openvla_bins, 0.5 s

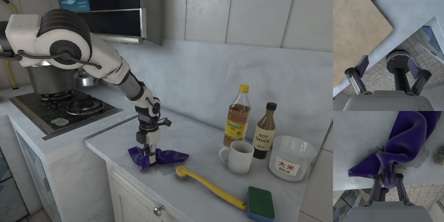R -64 180 731, 0 91 42, 72 30 -63, 15. L -1106 -98 910, -1 91 42, 100 -2 7, 96. Camera 497, 1 -91 -42

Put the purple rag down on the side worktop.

114 122 140 128 128 128 22 128 128 128 128 128 128 255
